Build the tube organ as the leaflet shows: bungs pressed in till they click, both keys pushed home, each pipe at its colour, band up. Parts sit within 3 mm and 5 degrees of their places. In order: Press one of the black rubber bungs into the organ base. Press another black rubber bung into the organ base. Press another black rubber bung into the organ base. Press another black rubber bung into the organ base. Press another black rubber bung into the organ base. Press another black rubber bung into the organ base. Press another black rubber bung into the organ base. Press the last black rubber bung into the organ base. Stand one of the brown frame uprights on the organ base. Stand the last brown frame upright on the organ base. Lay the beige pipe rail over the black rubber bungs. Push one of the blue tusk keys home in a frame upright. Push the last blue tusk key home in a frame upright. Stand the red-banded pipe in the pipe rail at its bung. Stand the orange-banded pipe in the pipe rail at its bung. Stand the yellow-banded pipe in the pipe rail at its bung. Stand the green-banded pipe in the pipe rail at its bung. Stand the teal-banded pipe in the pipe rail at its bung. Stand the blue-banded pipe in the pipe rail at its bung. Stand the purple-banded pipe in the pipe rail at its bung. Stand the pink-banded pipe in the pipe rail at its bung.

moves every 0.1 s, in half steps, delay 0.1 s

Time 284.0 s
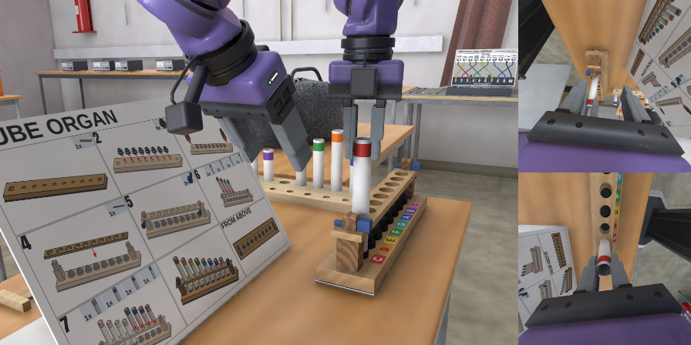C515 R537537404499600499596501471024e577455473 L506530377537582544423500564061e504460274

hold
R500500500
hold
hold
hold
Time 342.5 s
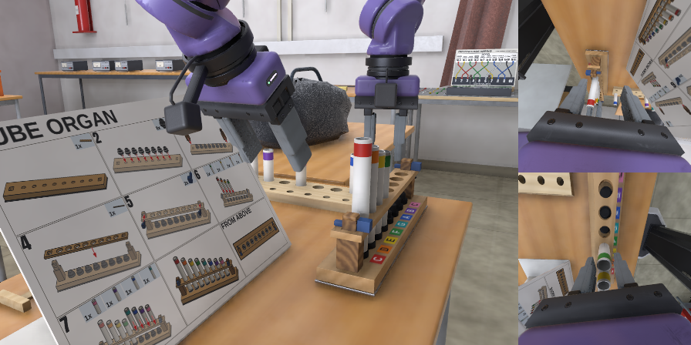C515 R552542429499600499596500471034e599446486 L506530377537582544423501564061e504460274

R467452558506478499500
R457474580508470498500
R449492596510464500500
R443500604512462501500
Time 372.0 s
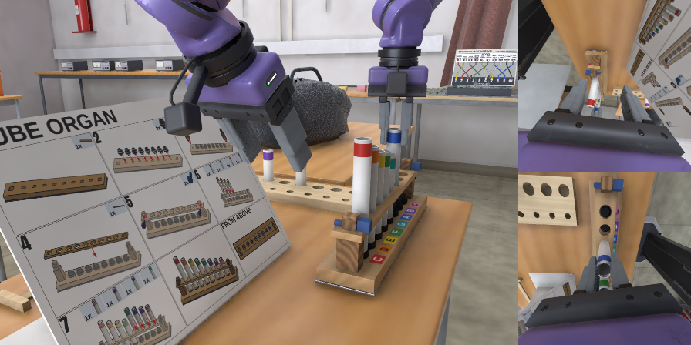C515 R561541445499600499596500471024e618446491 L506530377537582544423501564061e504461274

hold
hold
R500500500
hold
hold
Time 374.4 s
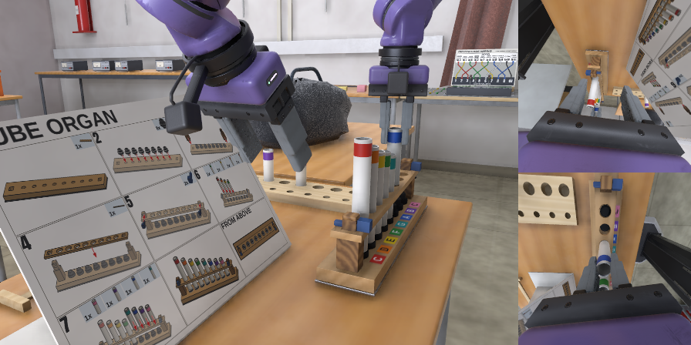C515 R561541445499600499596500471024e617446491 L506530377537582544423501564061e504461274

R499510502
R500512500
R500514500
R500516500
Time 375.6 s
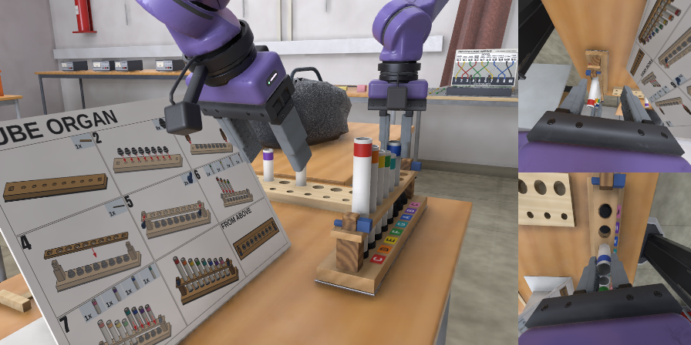C515 R561547445499600499596500471024e615448492 L506530377537582544423501564061e504461274

R500516500
R500514500
R498512499
R498512499
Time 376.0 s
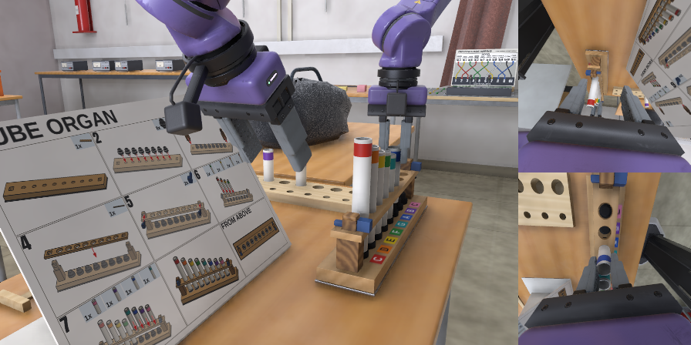C515 R561550445500600499596500471024e614450492 L506530377537582544423501564061e504461274

R500512500
R500510500
R501510498
R501510498
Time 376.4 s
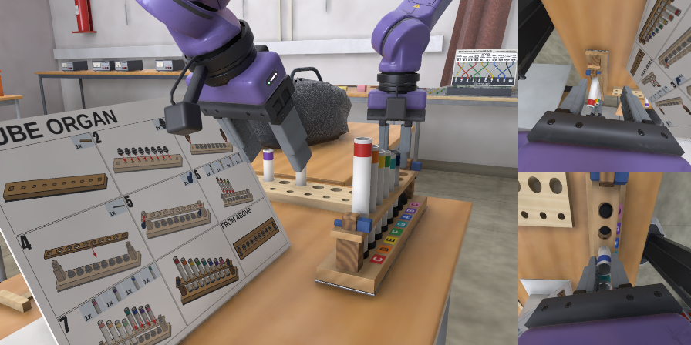C515 R561552445500600499596500471024e613451492 L506530377537582544423501564061e504461274

R501510498
R498510499
R498508499
R498508499
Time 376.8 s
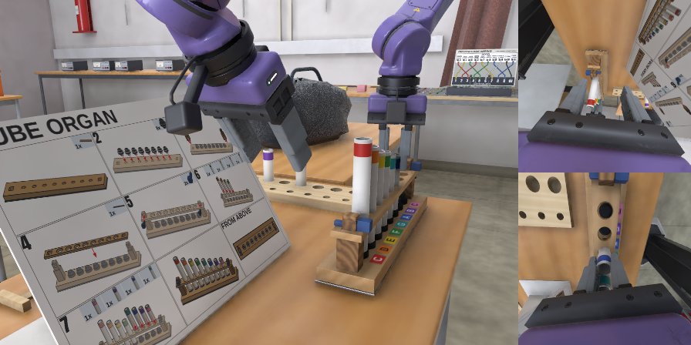C515 R561553445499600499596500471024e612451492 L506530377537582544423501564061e504461274

R500506500
R500506500
R500510500
R500512500
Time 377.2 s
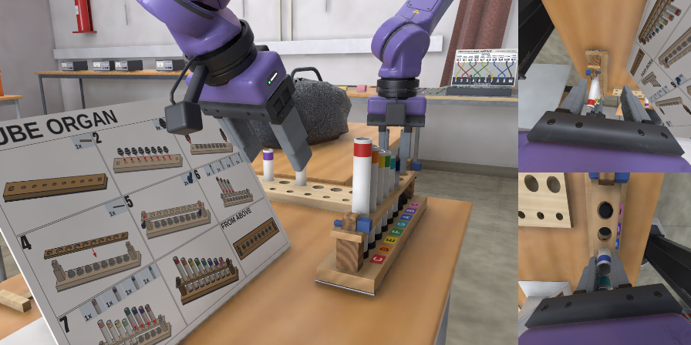C515 R561554445500600499596500471024e611452491 L506530377537582544423500564061e504461274

R500516500
R499500502
hold
hold
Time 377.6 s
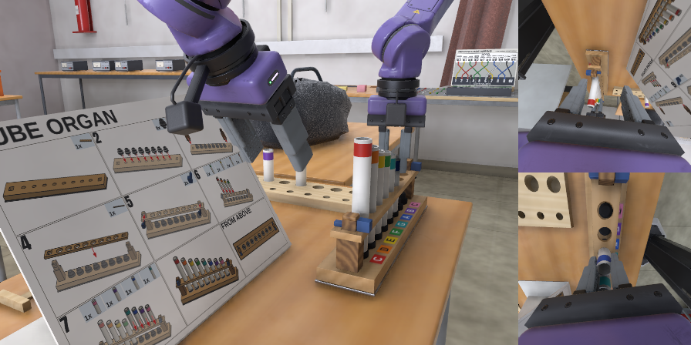C515 R561554445500600500596500471024e611452491 L506530377537582544423500564061e504461274

hold
R500500500
hold
hold
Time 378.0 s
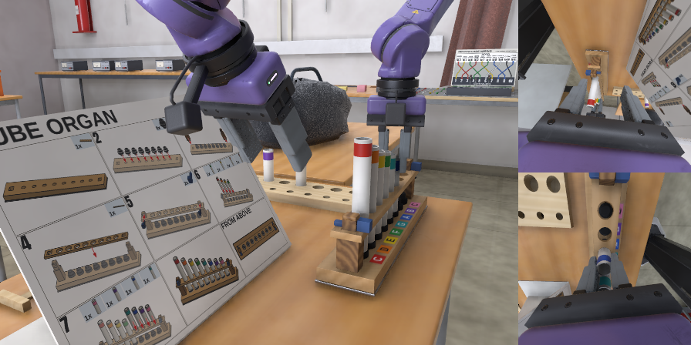C515 R560554445500600499596500471024e612452492 L506530377537582544423501564061e504461274

hold
hold
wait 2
R500500500500500500515
R500500500500500500510
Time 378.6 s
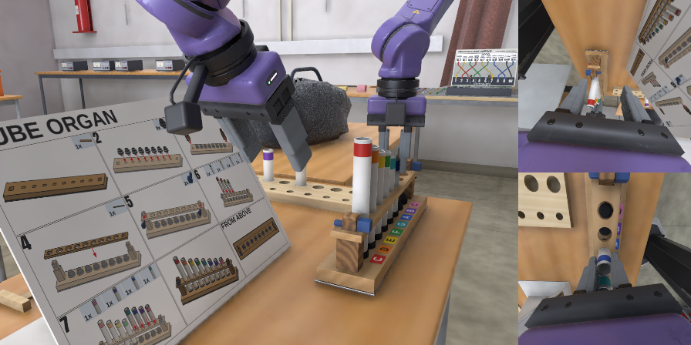C515 R561554445500600499596500471024e612452492 L506530377537582544423501564061e504461274

hold
hold
R500498500
R500488500
R500476500
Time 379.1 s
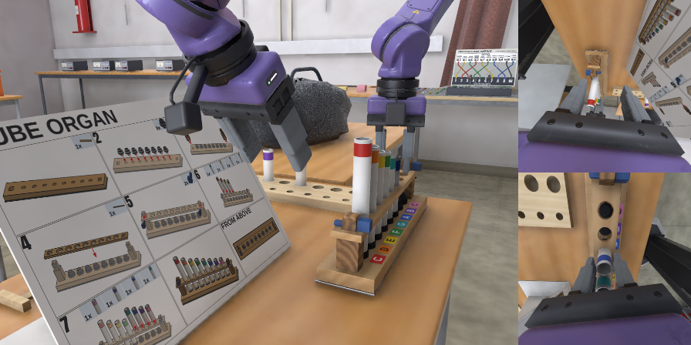C515 R560554445500600499596500471034e612452492 L506530377537582544423501564061e504461274

R503458499
R499446504
R489438519502494501500
R474442538504488501500
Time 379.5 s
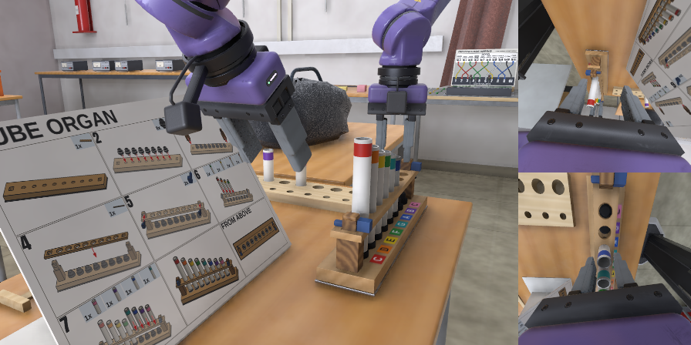C515 R561548445499600499596500471034e614449492 L506530377537582544423501564061e504461274

R456458560506480499500
R442474577507474500504
R431486589507472500500
R427490595509470501500
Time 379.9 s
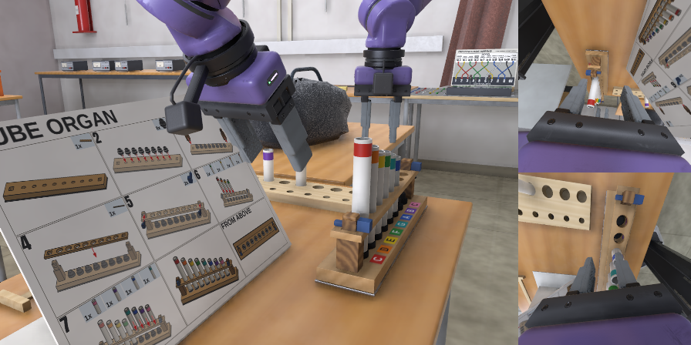C515 R554541454499600502598501481038e616445491 L506530377537582544423501564061e504461274

R427492598509470501500
R431496596509470501500
R432500594509470501500
R432506592511470502500
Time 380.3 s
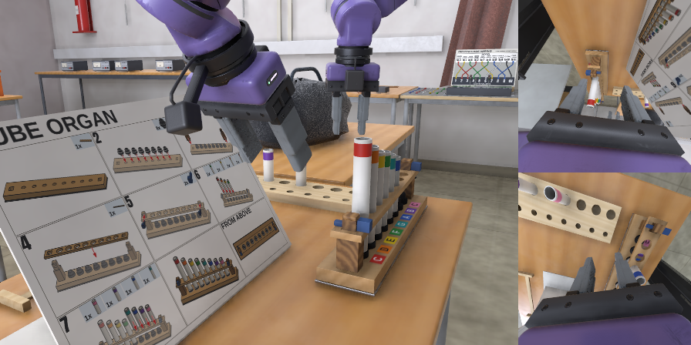C515 R542540470498600506600502499038e612444490 L506530377537582544423501564061e504461274

R431512593511470502500
R429514592511472502504
R426518593509472501500
R425520591509474501500
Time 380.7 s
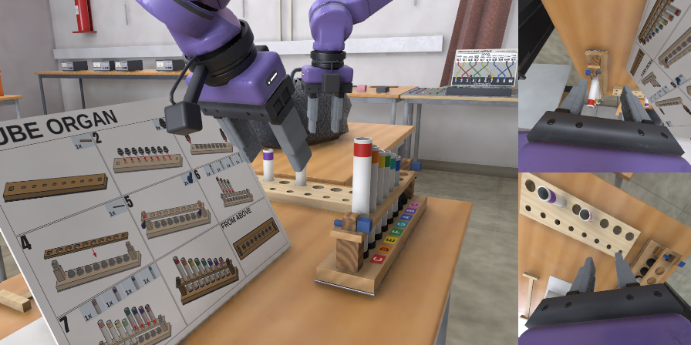C515 R532542482496599510599502513038e607446489 L506530377537582544423501564061e504461274

R423522587509474501500
R421522586509474501503
R421524586509474501500
R423526587509474501500
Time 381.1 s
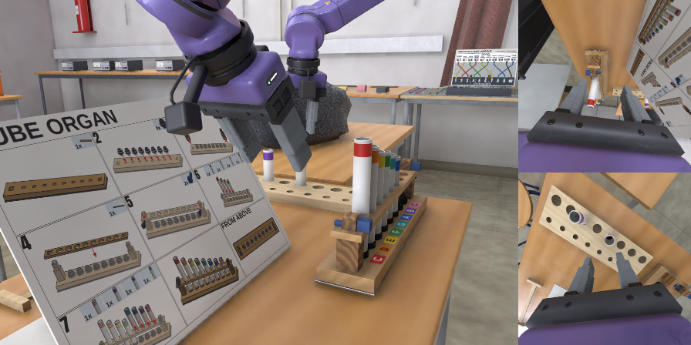C515 R520545496495599513596501526040e599450487 L506530377537582544423501564061e504461274

R428526584509474501500
R433528575508476503500
R442530562508480503500
R455532547506486502504
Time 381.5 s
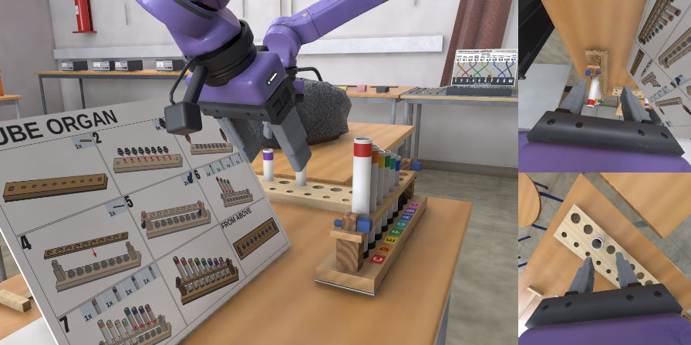C515 R508550509493598516592500540041e587461481 L506530377537582544423501564061e504461274

R471534531
R485532519503496502497
R494524508
hold
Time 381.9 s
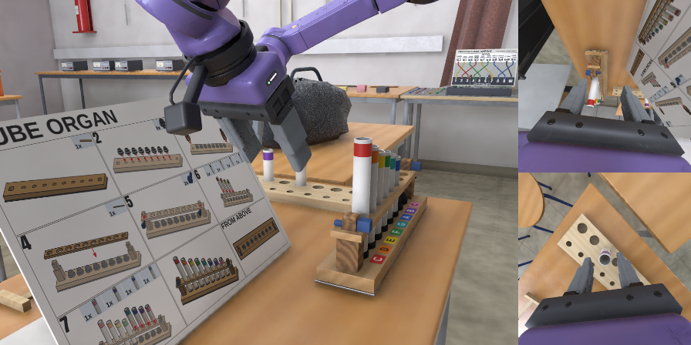C515 R504554513492598518590500543042e583466478 L506530377537582544423501564061e504461274

hold
hold
hold
R500504500
R500510500500498500503
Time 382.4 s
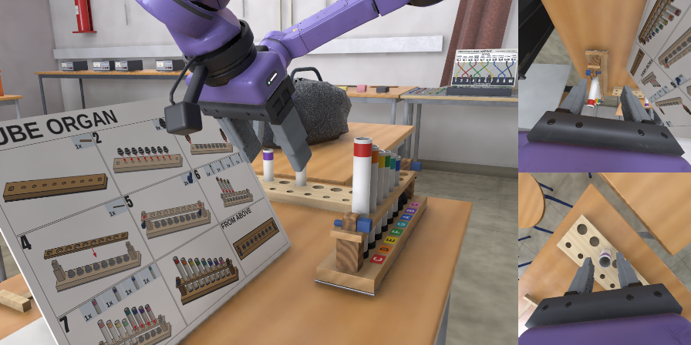C515 R504555514491598518590500544042e583467478 L506530377537582544423501564061e504461274

R501516498498498499500
R501522498498498499493
R501528498
R501532498
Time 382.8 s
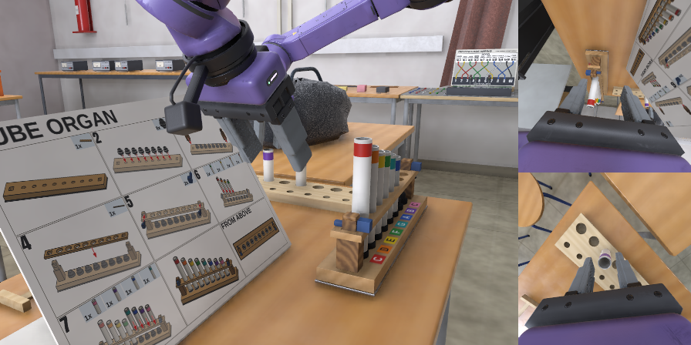C515 R504557514491598518590500544038e582469478 L506530377537582544423501564061e504461274

R501532498
R500530500
R500526500
R499520502
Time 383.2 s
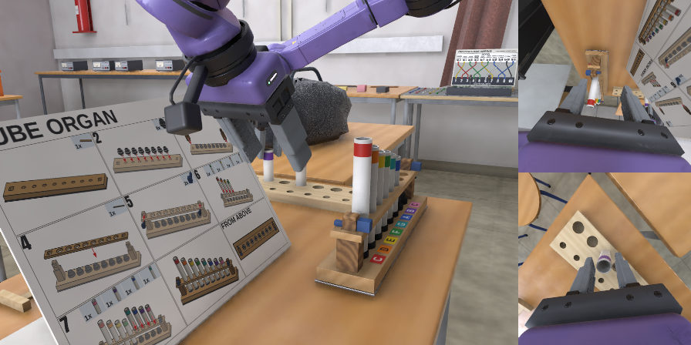C515 R505562513491598517590500545038e581472477 L506530377537582544423501564061e504461274

hold
hold
hold
R500500500500500500462
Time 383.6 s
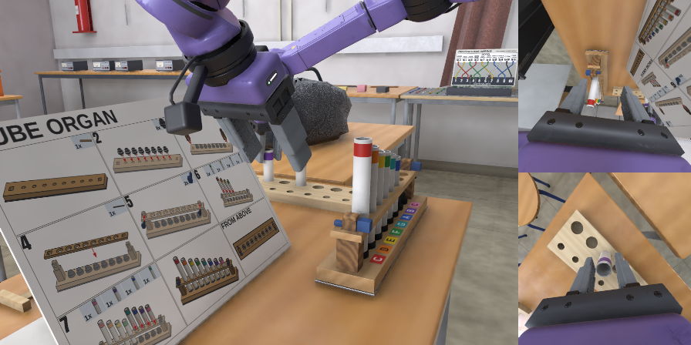C515 R504564513491598517590500545038e580474476 L506530377537582544423501564061e504461274

hold
hold
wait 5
R501490498
R501480498
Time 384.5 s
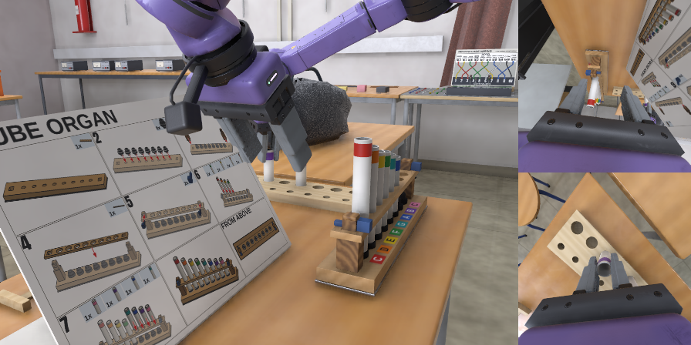C515 R504564513491598518590500545024e580474476 L506530377537582544423501564061e504461274

R501466498
R503454495
R503444485500504500500
R505438472500510500500
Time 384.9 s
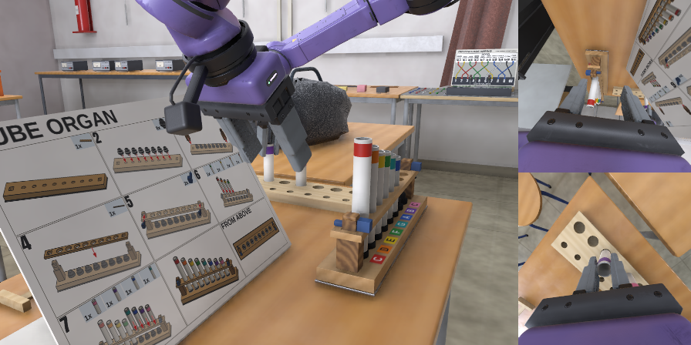C515 R504560513491598518590500545024e581471477 L506530377537582544423501564061e504461274

R506442446500520500500
R511450425500530500500
R524458409498534499500
R538462407498538499500
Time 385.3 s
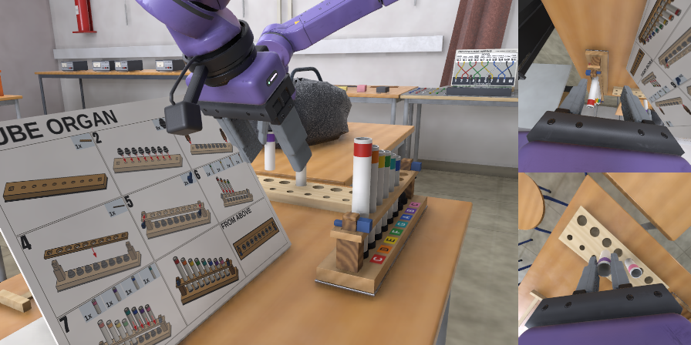C515 R506551505492598519594501535024e584462480 L506530377537582544423501564061e504461274

R556468412499536497500
R570470420499536497500e537438513
R582472428499534497500
R593470433498532499500
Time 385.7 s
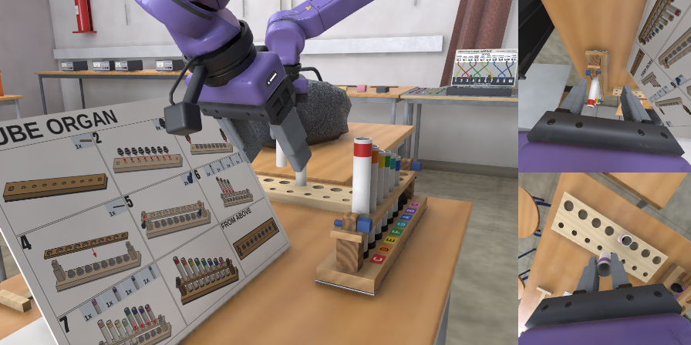C515 R514546492496598520599500517024e589453482 L506530377537582544423501564061e504461274

R596472435498532499500
R598472436498530499500
R598476436498530499500
R596476438499530497500
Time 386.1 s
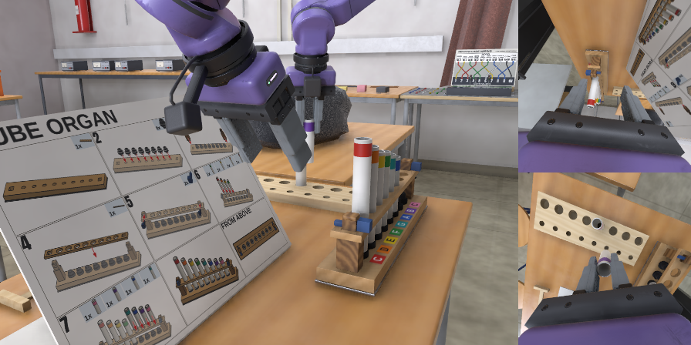C515 R528541482499598520600501501024e597445485 L506530377537582544423501564061e504460274

R599478437501530498500
R599478437501532498500
R598480436498530499500
R593482433498530499500
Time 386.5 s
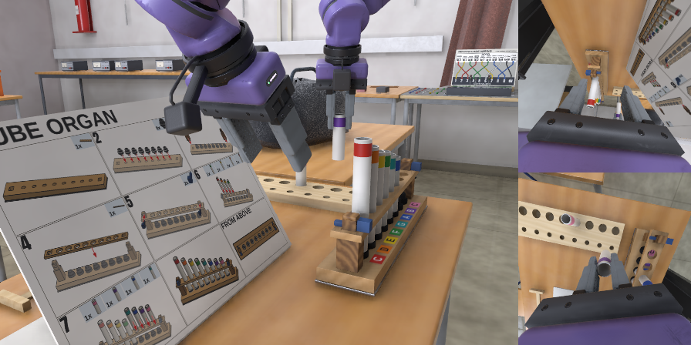C515 R543538473502598520599501485024e606440487 L506530377537582544423501564061e504460274

R594488431498528499500
R593496428499528497500
R587504434499524497500e528494502
R576510439499522497500
